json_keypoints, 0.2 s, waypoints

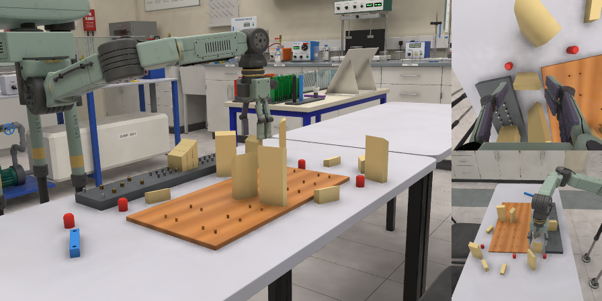R 714 325 850, 0 0 -100, 97 -23 0, 69. Base. Camera 1468 -701 1081, -63 75 -22, 77 64 -4
{"arm": {"points": [713.6, 325.7, 969.5, 670.8, 335.4, 849.3, 757.3, 315.0, 849.8]}, "base": [0.0, 0.0, 0.000]}

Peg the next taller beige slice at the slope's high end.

{"arm": {"points": [713.6, 324.5, 947.5, 670.8, 334.3, 827.3, 757.3, 314.1, 827.7]}}
